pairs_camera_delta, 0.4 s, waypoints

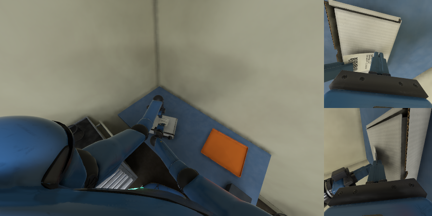R 7 142 947, 22 -32 92, -12 93 36, 0. L -14 73 1000, 6 58 81, 25 -79 55, 2. Base. Camera 934, 0 -64 -77

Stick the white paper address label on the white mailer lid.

R: position x=+0 y=+18 z=+15 rotation rx=-0.1 ry=+0.0 rz=+0.0 grip=-1 | L: position x=+41 y=+8 z=+5 rotation rx=+0.5 ry=-1.4 rz=+1.1 grip=+4 | base forward=+0 left=+0 turn_left=+0.0
